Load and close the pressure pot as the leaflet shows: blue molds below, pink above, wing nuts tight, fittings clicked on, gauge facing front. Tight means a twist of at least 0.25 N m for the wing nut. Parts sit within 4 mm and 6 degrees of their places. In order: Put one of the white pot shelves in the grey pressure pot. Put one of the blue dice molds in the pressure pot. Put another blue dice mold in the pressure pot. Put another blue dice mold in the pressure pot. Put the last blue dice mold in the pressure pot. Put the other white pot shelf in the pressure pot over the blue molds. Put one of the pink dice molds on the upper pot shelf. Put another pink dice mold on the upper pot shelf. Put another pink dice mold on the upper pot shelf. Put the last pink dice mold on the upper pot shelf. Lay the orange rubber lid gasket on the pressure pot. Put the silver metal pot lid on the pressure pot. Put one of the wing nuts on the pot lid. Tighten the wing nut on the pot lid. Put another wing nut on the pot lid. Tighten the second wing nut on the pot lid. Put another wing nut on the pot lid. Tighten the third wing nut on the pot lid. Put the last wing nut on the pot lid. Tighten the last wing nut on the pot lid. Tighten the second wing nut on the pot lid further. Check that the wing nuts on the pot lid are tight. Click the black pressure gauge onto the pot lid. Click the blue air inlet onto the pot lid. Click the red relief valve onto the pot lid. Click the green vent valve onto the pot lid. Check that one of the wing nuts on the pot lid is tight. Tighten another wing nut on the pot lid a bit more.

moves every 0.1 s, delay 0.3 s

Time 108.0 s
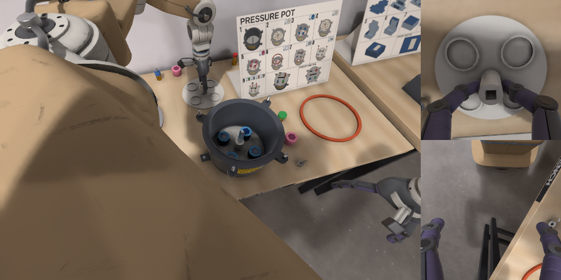C560 R595616269500600500443500582126t500426646i500574647e605534219 L496639395501600500476500597024t500520646i500479646e461539365 E555560

Lt500489496i500517494
Lt500493498i500511497
L499495498
L499489498
L499482497i500512496
L500475496
L500471495t500491497i500513495
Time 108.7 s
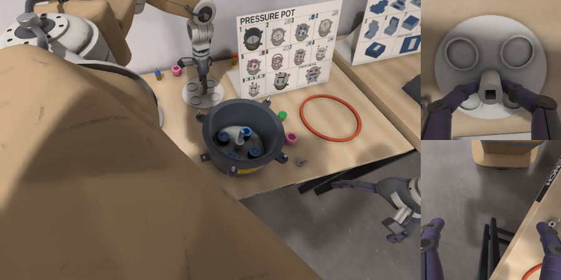C560 R595616269500600500443500582126t500426646i500574647e605534219 L496638395501600500476500597025t500521646i500479647e460538365 E555560

L500468493t500490497i500515495
L501466491t500488496i500518494
L502464489t500486495i500520492
L502463486t500485494i500522491
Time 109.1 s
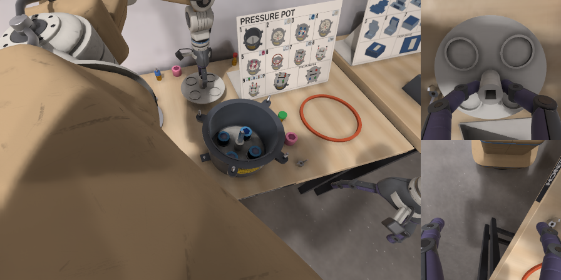C560 R595616269500600500443500582126t500426646i500574647e605534219 L496628394501600501476500597025t500521646i500479646e457535365 E555560

L503462484t500483493i500524490e498483498
L503461484e500478497
L504462484t500484494e502476496
L505462482e503474495
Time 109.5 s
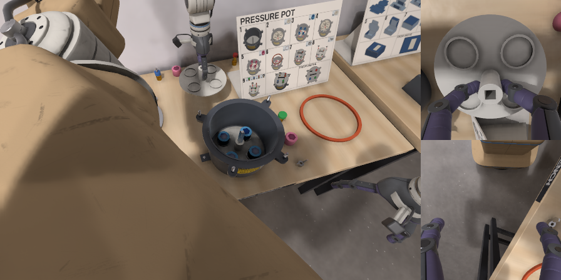C560 R595616269500600500443500582126t500426646i500574647e605534219 L497613389501600501476499597024t500520646i500479646e453530364 E555560

L508465477e505473495
L511473472e507475495
L515484468e510482496
L517492465e513489498
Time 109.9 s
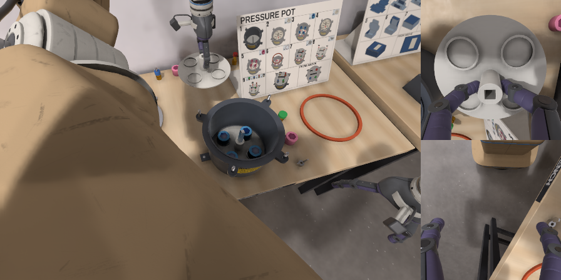C560 R595615269500600500443500582126t500426646i500574647e605534219 L499597383501600501476499597024t500520646i500479646e451520362 E555560

L518495462499499500500e515492499
L518497462e517492500
L518497463e519492499
L519497463e522491498
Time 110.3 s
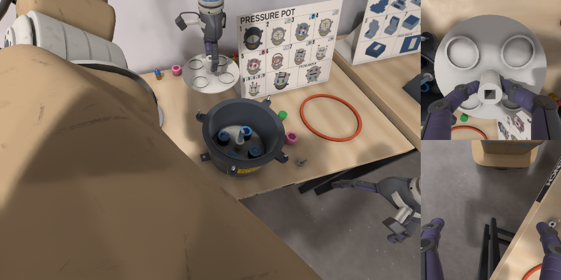C560 R595615269500600500443500582126t500426646i500574647e605534219 L507591367501600501476499597024t500520646i500479646e455511360 E555560

L518498463499499500500
L519498463
L519500462
L519500462
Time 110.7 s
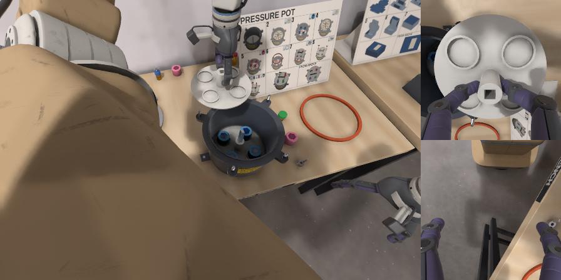C560 R595616269500600500443500582126t500426646i500574647e605534219 L514591354501600501475499597024t500520646i500479646e461508359 E555560

L519500461
L519502463e533493490
L518506465
L514512472499499500500
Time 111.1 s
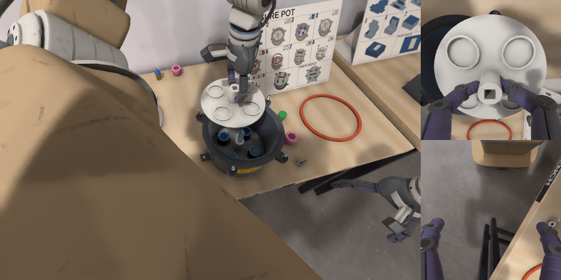C560 R595616269500600500443500582126t500426646i500574647e605534219 L522591339501600501474499597024t500520646i500480646e473504358 E555560

L507519486
L502521495500500499500
L499516498
L499508498
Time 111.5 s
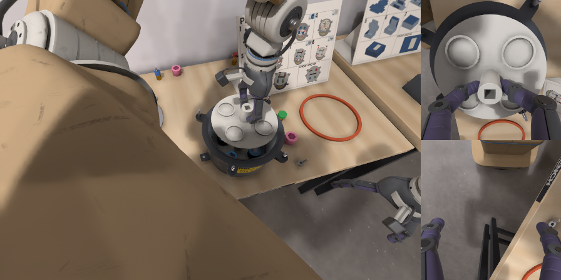C560 R594616269500600500443500582126t500426646i500574647e604534220 L528598326500600501474499596023t500520646i500480646e489505354 E555560

L499502498
hold
hold
L500498499
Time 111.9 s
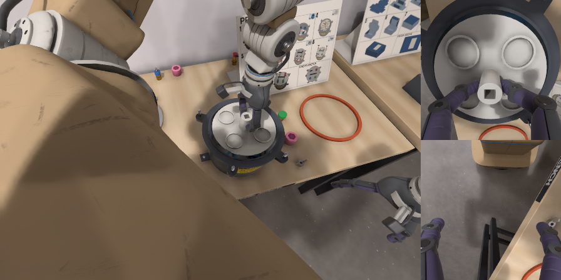C560 R594616269500600500443500582126t500426646i500574647e604534220 L529603326501600501474499597023t500520646i500480646e491508354 E555560

L500500499500499500500
L500504499499498500500
L500507500499497499500
L499508500500497499500
L499508499500498500500
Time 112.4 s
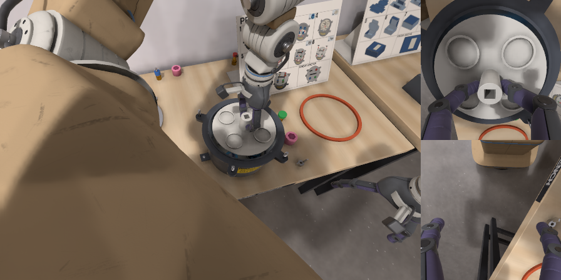C560 R595616269500600500443500582126t500426646i500574647e604534220 L529603326501600500473500596023t500520646i500480646e491509355 E555560

L500508499
L500510499
L499510499
L499512499
